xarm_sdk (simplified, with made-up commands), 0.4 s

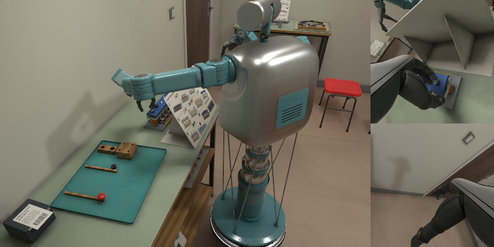R 515 -181 242, 0 0 -100, 100 0 0, 96, tips 15 -12 123, 21 106 124, 4 106 125. L 393 436 150, 0 0 -100, -6 100 0, 38, tips 15 -21 124, 23 -73 125, 6 -73 126. Base. Camera -795 865 898, 72 -40 -57, -50 -86 -3
right.set_servo_cartesian([515.1, -180.7, 242.1, 179.8, -0.2, 90.0])
right.set_gripper_position(850)
right.move_thumb(15.1, -11.9, 123.1)
right.move_index(21.2, 105.6, 124.3)
right.move_middle(4.1, 106.2, 125.3)
left.set_servo_cartesian([393.3, 436.3, 149.8, 179.8, 0.0, -176.6])
left.set_gripper_position(333)
left.move_thumb(15.4, -20.6, 124.2)
left.move_index(23.4, -73.2, 124.9)
left.move_middle(6.0, -73.2, 125.7)
base.move(0.0, 0.0, 0.0)

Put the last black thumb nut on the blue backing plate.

right.set_servo_cartesian([515.3, -180.8, 242.0, 179.8, -0.2, 90.0])
left.set_servo_cartesian([352.4, 493.5, 134.0, 179.9, 0.0, -134.7])
left.move_thumb(15.5, -20.4, 124.3)
left.move_index(23.4, -73.3, 124.9)
left.move_middle(6.0, -73.1, 125.7)
